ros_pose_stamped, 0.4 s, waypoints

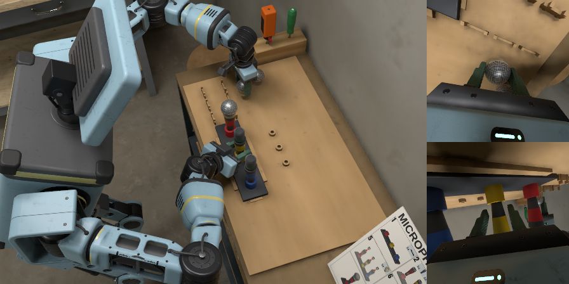R 522 45 76, 67 57 -47, -65 76 -1, 42. L 570 305 60, 0 0 -100, -32 95 0, 50. Base. Camera 430 -739 1291, 1 56 -83, 99 -11 -6
right_pose: {position: {x: 0.5224, y: 0.0454, z: 0.0763}, orientation: {x: -0.302, y: 0.801, z: 0.175, w: 0.486}}
right_gripper: {position: 0.0422}
left_pose: {position: {x: 0.5700, y: 0.3049, z: 0.0602}, orientation: {x: 0.162, y: -0.987, z: -0.001, w: 0.000}}
left_gripper: {position: 0.0503}
base: {forward: 0.0000, left: 0.0000, turn_left: 0.000}

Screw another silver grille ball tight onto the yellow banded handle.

right_pose: {position: {x: 0.5223, y: 0.0453, z: 0.0764}, orientation: {x: -0.302, y: 0.801, z: 0.175, w: 0.486}}
left_pose: {position: {x: 0.5701, y: 0.3049, z: 0.1012}, orientation: {x: 0.160, y: -0.987, z: -0.001, w: 0.000}}
left_gripper: {position: 0.0406}
base: {forward: 0.0003, left: 0.0001, turn_left: 0.000}
